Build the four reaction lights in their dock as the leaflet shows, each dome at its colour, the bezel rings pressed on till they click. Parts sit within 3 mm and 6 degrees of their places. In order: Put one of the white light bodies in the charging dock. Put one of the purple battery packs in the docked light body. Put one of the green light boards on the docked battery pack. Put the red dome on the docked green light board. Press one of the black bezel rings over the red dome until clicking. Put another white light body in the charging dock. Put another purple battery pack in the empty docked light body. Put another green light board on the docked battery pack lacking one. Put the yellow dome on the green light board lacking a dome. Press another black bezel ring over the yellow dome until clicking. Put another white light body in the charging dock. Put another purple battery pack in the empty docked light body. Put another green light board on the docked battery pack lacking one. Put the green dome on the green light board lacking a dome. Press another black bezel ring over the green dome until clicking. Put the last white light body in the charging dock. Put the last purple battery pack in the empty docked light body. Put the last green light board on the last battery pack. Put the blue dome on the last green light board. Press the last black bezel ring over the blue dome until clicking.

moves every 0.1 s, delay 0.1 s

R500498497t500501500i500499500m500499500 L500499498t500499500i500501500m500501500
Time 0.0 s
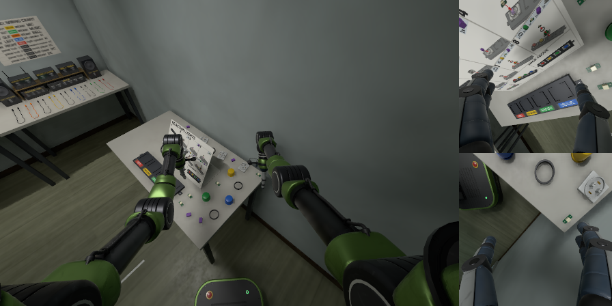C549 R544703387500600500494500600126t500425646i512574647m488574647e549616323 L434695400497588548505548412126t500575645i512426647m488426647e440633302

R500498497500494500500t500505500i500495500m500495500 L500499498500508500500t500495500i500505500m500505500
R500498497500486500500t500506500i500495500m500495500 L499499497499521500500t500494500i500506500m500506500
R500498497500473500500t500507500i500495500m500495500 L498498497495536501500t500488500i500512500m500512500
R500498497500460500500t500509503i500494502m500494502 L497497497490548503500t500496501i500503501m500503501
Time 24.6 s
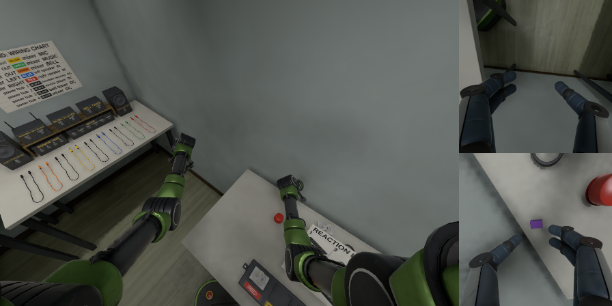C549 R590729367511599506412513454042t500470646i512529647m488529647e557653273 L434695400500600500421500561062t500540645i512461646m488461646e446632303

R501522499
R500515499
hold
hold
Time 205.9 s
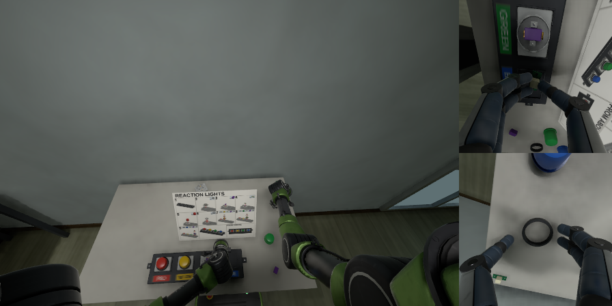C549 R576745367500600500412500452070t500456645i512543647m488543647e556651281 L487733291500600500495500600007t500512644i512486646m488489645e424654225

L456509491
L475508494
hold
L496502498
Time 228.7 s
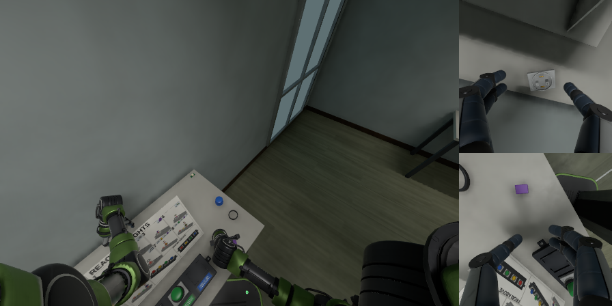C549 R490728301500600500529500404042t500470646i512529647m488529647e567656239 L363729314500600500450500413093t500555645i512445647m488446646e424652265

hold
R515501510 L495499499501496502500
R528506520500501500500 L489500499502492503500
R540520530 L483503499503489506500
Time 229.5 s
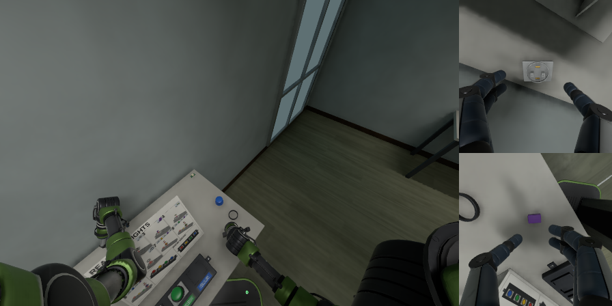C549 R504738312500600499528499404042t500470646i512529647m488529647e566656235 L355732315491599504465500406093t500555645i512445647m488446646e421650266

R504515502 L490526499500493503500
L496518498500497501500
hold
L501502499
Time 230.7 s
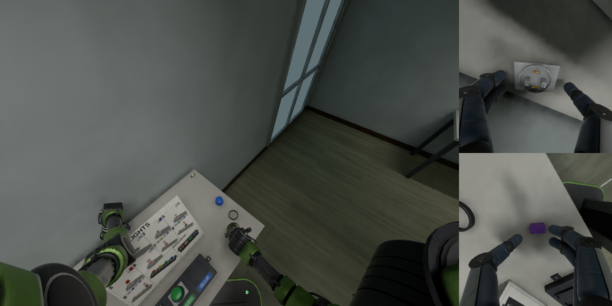C549 R505744313500600500528500404042t500470646i512529647m488529647e564656236 L352747314488599503473500404093t500555645i512445647m488446646e413645275

Li500511500m500512500
Lt500494500i500504500m500505500
Lt500499500i500505500
Lt500496500i500503500m500503500
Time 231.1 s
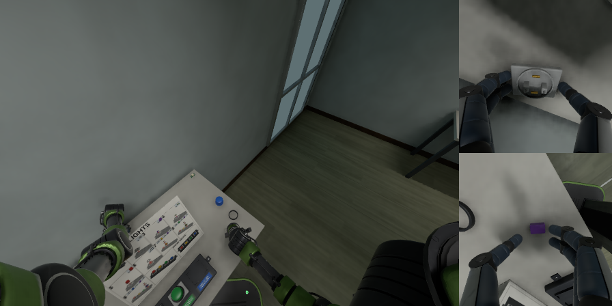C549 R505744313500600500528500404042t500470646i512529647m488529647e564656236 L352749314488599504473500404074t500545645i512454647m488454646e410642278

Lt500489500i500507500m500509500
Lt500483498i500512499m500513499
L503498500i500513499m500514499
L508493506500499499500t500484498i500514499m500516499
L516486514500498498500t500485498i500513499m500515499
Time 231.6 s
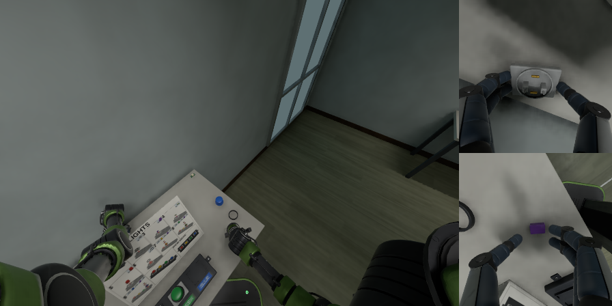C549 R505744313500600500528500404042t500470646i512529647m488529647e564656236 L352749314488599503473500404071t500543645i512455646m488455646e410642278

L526484525501499497500t500486498m500514499
L536485532501500496500i500512499
L543487537501502496500t500487499i500511500m500513500
L548488539500504495500m500513499
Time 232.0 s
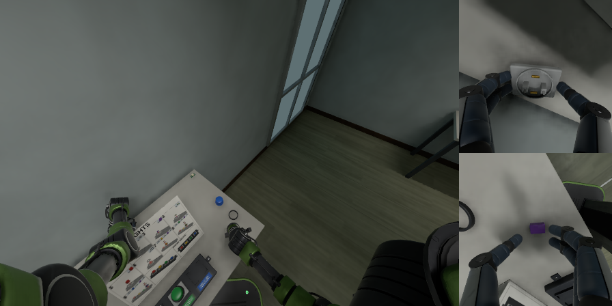C549 R505744313500600500528500404042t500470646i512529647m488529647e564656236 L361745323491600504474501404071t500543645i512455646m488455646e414643278

L552488543500505495500t500488499
L555487546500505495500t500487499
L559488548501506495500
L561489548501506495500
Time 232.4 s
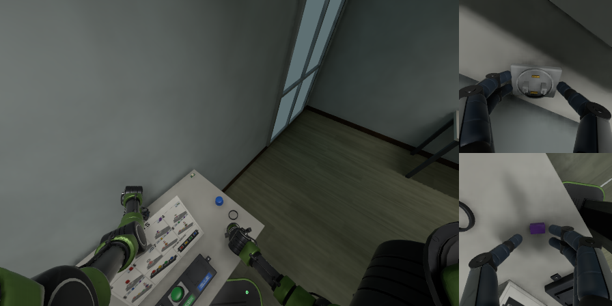C549 R505744313500600500528500404042t500470646i512529647m488529647e564656236 L375742335495600504470502405071t500543645i512455647m488455647e419642284

L560490542501507495500
L557491536501507496500
L555492531501508497500
L556493529501509498500
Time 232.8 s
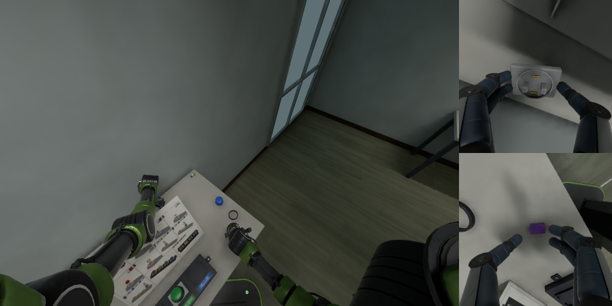C549 R505744312500600500528500404042t500470646i512529647m488529647e564656236 L396739350501600505462505408071t500543645i512455647m488455647e425639292

L561493528502511499500
L566494526502513500500
L566497521502515501500
L563500515502516502500
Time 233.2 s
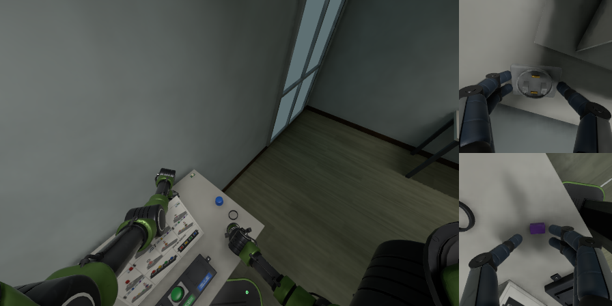C549 R505744312500600500528500404042t500470646i512529647m488529647e564656236 L415737360502600506451506413071t500543645i512455647m488455647e433636297

L559503508502518503500
L556506501502520503500
L554508495501522503500
L551509490501524504500
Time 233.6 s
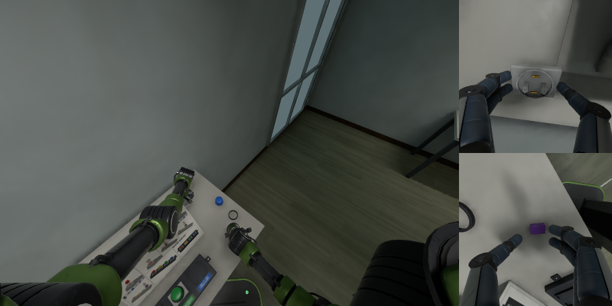C549 R505744312500600500528500404042t500470646i512529647m488529647e564656236 L434739363500600508434506425071t500543645i512455647m488455647e443637298

L547510485501525504500
L543510481501526504500
L539510480502525504500
L537510480502525503500
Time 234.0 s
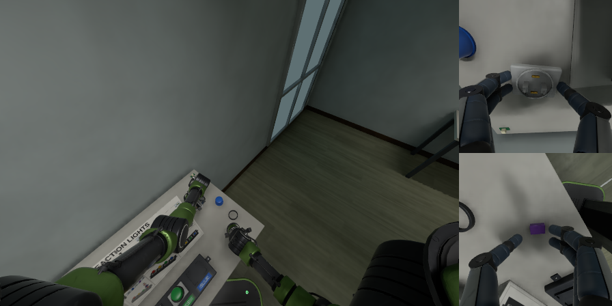C549 R505744312500600500528500404042t500470646i512529647m488529647e564656236 L447742359498600508418503443071t500543645i512455647m488455647e452642291

L536511480502525503500
L536512480502524503500
L528517484502519502500
L518521490502512501500
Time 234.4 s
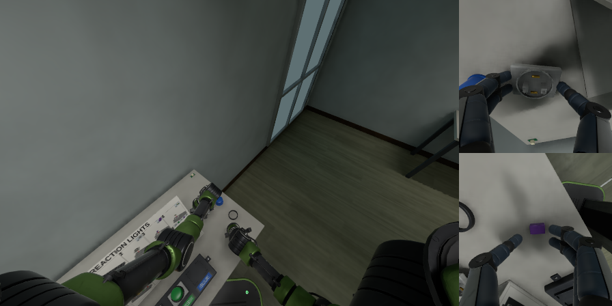C549 R505744313500600500528500404042t500470646i512529647m488529647e564656236 L461746353497599512404500471071t500543645i512455647m488455647e456647281

L509517495501506500500
hold
hold
Li500508500m500510500
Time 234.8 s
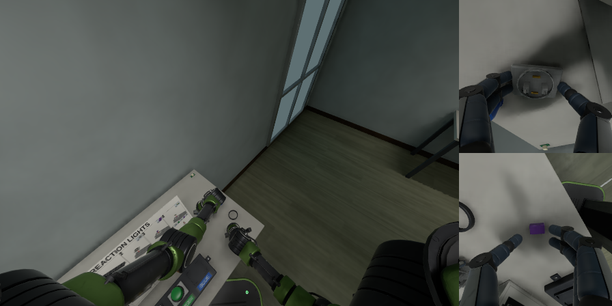C549 R505744313500600500528500404042t500470646i512529647m488529647e563656236 L464750352498599513402501479071t500544645i512457646m488456646e458647281

hold
Lt500487499i500507500m500509500
Lt500493500i500504500m500505500
L499505496t500499500i500500501m500501500
Lt500501500i500498500m500499500
Lt500502500i500497501m500497500
Lt500503500i500495501m500496500
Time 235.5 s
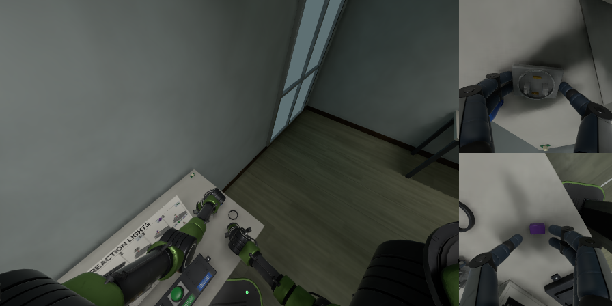C549 R505744313500600500528500404042t500470646i512529647m488529647e563656236 L464750352498599513402501479074t500547645i512457645m488455646e458647281

Lt500507500i500490501m500492500
Lt500511500i500485501m500491500
Lt500511500i500483501
Lt500507500i500481501
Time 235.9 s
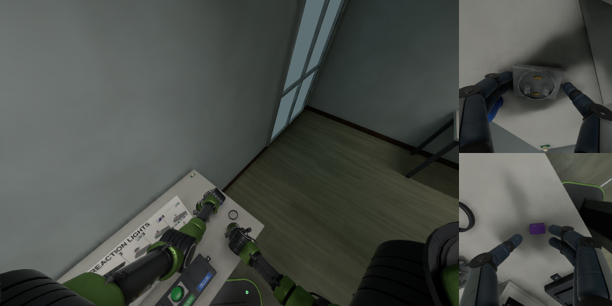C549 R505744313500600500528500404042t500470646i512529647m488529647e564656236 L464750352498599513402501479084t500553645i512456645m488448647e458647281

Lt500500501i500483500
Lt500497500i500486500
Li500490500
L500504498t500495501i500504501m500503500
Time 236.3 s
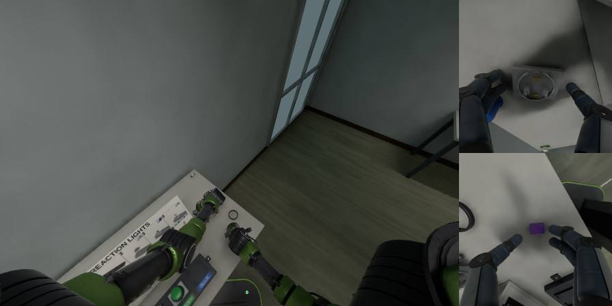C549 R505744313500600500528500404042t500470646i512529647m488529647e564656237 L464750352498599513402501479101t500559645i512437646m488445646e458647281

Lt500490502i500513502m500507501
Lt500484502i500519502m500512501
Lt500484501i500519502
L498497497t500488500m500504500
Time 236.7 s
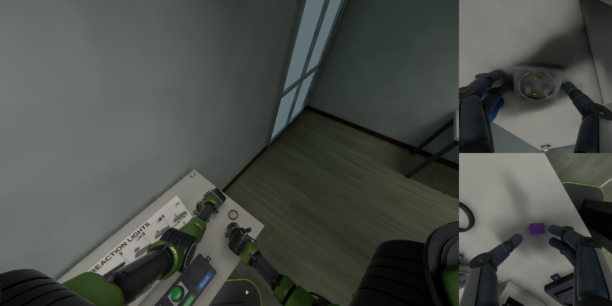C549 R505744313500600500528500404042t500470646i512529647m488529647e563656237 L464750352498599513402501479088t500552646i512441646m488454647e458646282

L498483497t500496500i500511501m500498500
L499466497500502501500t500499499i500510500m500502499
L502449497500505501500t500504499i500502499m500501499
L506447493500510501500t500504500i500499500m500500499
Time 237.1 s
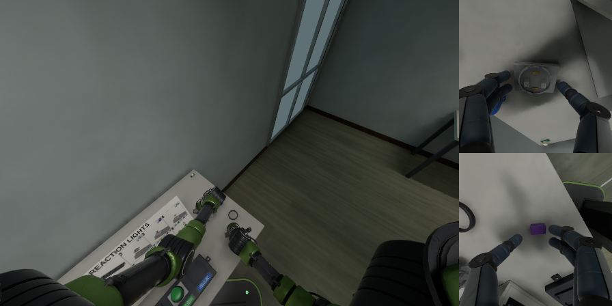C549 R505744312500600500528500404042t500470646i512529647m488529647e564656235 L464744351498599513402500480074t500546646i512454647m488455647e457649276

L508452490500516500500t500502500i500496500m500497500
L510462488499521500500t500504500i500493500m500493500
L511472488498525500500i500496500
L511479490497528500500t500501500i500501500m500498500
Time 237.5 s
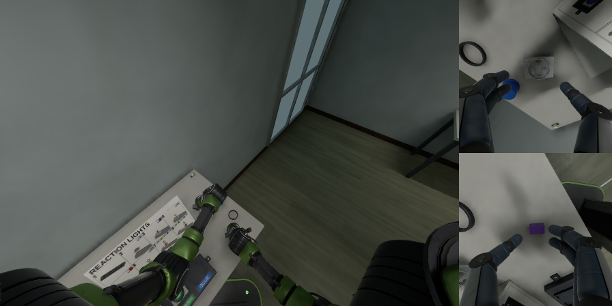C549 R505744313500600500528500404042t500470646i512529647m488529647e564656236 L467729349500599513400500498083t500550646i512449647m488451647e454653266

L510484490495531500500m500501500
L509487491494533501500t500496500i500504500m500504500
L507490493494535501500t500498500i500501500m500502500
L504493495494536502500t500493500i500504500m500505500
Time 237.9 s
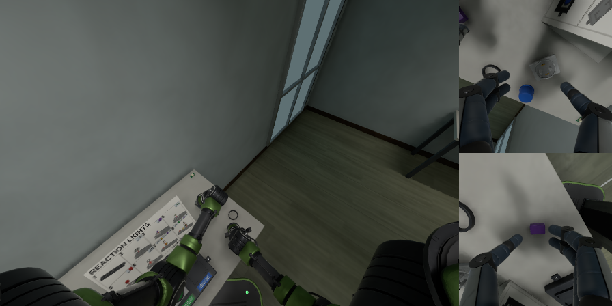C549 R505744313500600500528500404042t500470646i512529647m488529647e564656236 L471724346503600507405500532080t500549646i512451647m488452646e452655259

L501496498494537503500t500498500i500501500m500502500
L497499501495538503500t500493500i500506500m500506500
L494501504495538504500t500501500i500502500m500501500
L491504507496537503500t500501500
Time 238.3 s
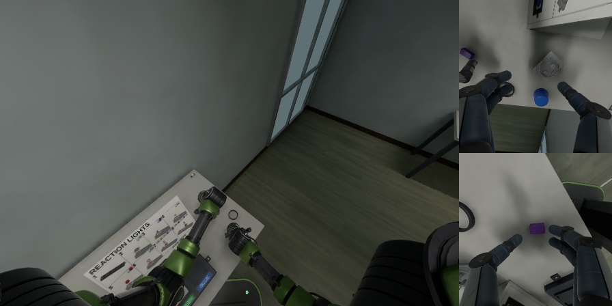C549 R505744313500600500528500404042t500470646i512529647m488529647e564656236 L471723346501600499426502567071t500544646i512455647m488456646e451656256

L489508509498536502500
L487513510500533501500
L486519510501529501500
L487524510501523500500
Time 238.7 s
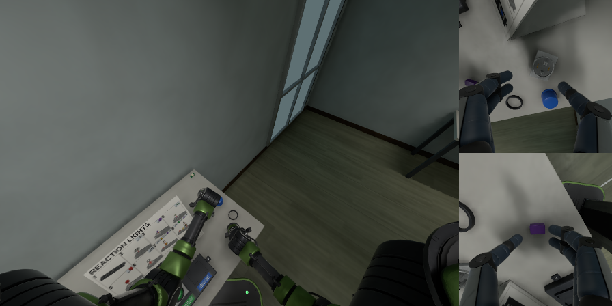C549 R505744313500600500528500404042t500470646i512529647m488529647e564656236 L467726349497600496458503591073t500546646i512455647m488456646e449656254

L490529508501517500500
L493531506500512500500
L495531503500507500500
L497524501
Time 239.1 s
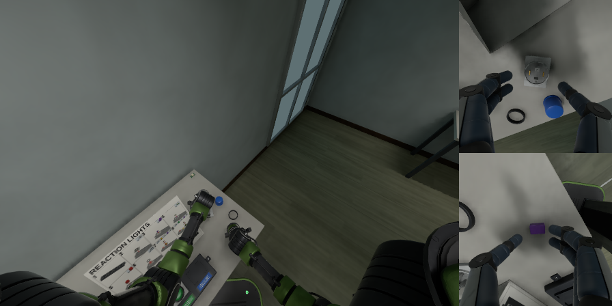C549 R505744313500600500528500404042t500470646i512529647m488529647e564656236 L464736352496600496476503597073t500546646i512455647m488456646e448656256

L498515499501502500500
hold
L500502498
L500500499
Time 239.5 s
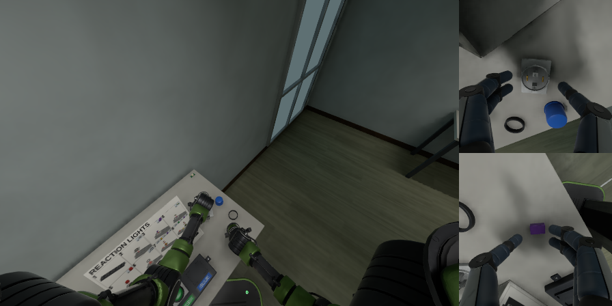C549 R505744313500600500528500404042t500470646i512529647m488529647e564656236 L464741352496600497478502598073t500546646i512455647m488456646e449655257

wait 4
L499499499
hold
hold
hold
L502511500500499499500
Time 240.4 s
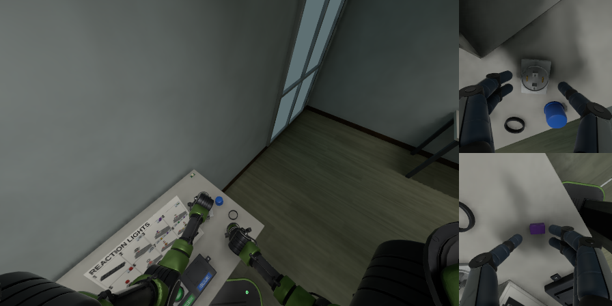C549 R505744313500600500528500404042t500470646i512529647m488529647e564656236 L463741352496600497478502598073t500546646i512455647m488456646e449655257

L503521500500497499500
L503526500
L502522499t500496500i500504500m500504500
L501515499t500488500i500512500m500512500
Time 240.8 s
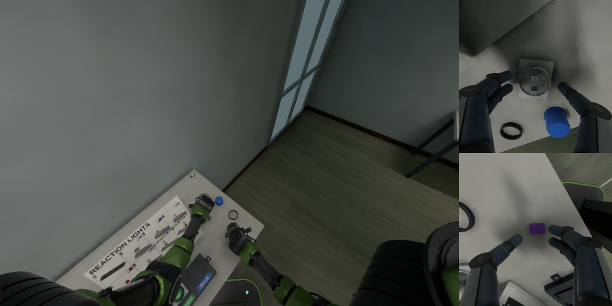C549 R505744313500600500528500404042t500470646i512529647m488529647e564656236 L464746352497600497476502597073t500546646i512455647m488456646e449655260

L501507498t500492500i500507500m500507500
hold
Lt500497500i500503500m500503500
Lt500496499
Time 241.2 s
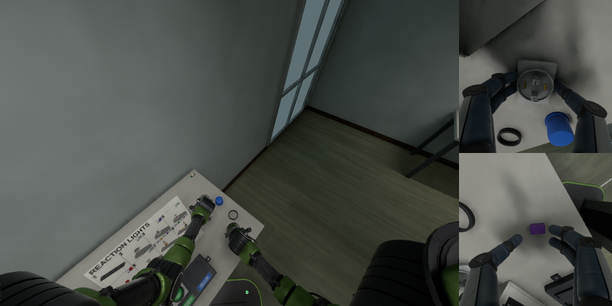C549 R505744313500600500528500404042t500470646i512529647m488529647e564656236 L464750352497600497476502597057t500537646i512463647m488463647e450654262

Lt500490498i500508499m500508499
Lt500484497i500512498m500512498
L501498500t500485497
L506488500t500484497i500514498m500513498
L513476501
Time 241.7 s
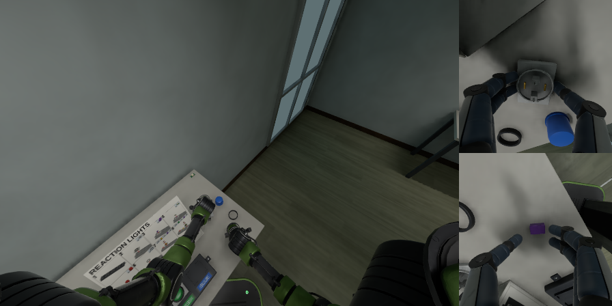C549 R505744313500600500528500404042t500470646i512529647m488529647e564656236 L464750352497600497476502597053t500535645i512465647m488465646e450654262

L524462501
L533453499
L533452483500496500500
L526456464499491500500
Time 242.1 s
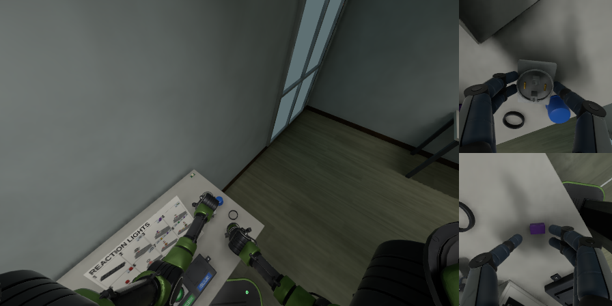C549 R505744313500600500528500404042t500470646i512529647m488529647e564656236 L471740352497600497476502597053t500535645i512465647m488465646e451655259

L509469441499486500500t500486497i500512498
L492481425499482500500
L480491415500480500500
L475495411500479500500
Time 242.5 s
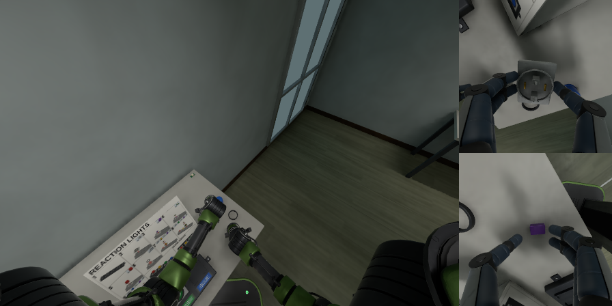C549 R505744313500600500528500404042t500470646i512529647m488529647e563656236 L476729341497600497466502594053t500535645i512465647m488465646e447657246

L473499411500479500500
L472501411499479500500
L471505411499479500500
L471509413499480501500
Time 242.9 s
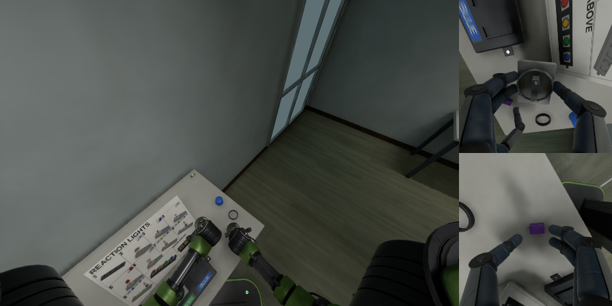C549 R505744313500600500528500404042t500470646i512529647m488529647e564656237 L468728310498600497444502583053t500535645i512465647m488465646e434656225

L474520422499482501500
L479531436499485500500
L486536457499490500500
L493534476499494500500
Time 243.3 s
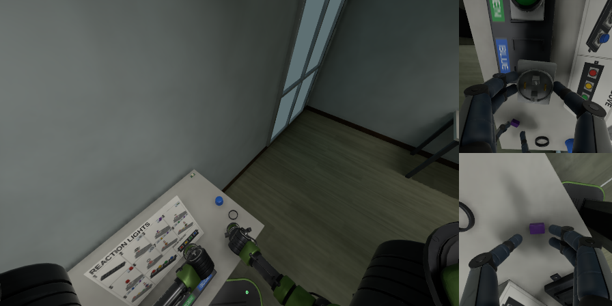C549 R505744313500600500528500404042t500470646i512529647m488529647e564656237 L460733284499600496428502569053t500535645i512465647m488465646e420650213

L498524489
hold
hold
L500501499
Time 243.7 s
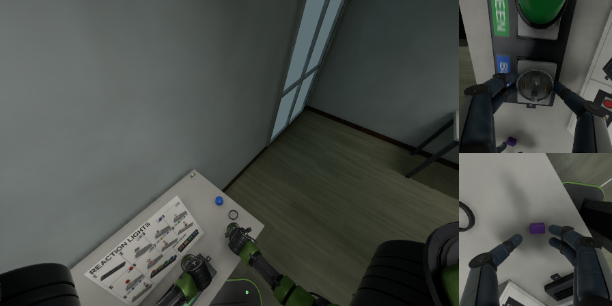C549 R505744313500600500528500404042t500470646i512529647m488529647e564656236 L458742278499600495424502565053t500535645i512465647m488465646e418649213

hold
hold
L501501499
L503503499500500499500
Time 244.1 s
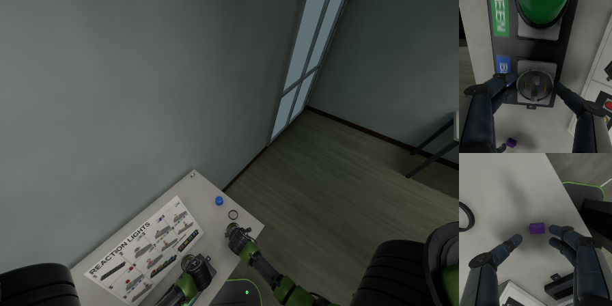C549 R505744313500600500528500404042t500470646i512529647m488529647e564656237 L458742278499600495424502565053t500535645i512465647m488465646e418650214

L503506499
L502508499
hold
hold
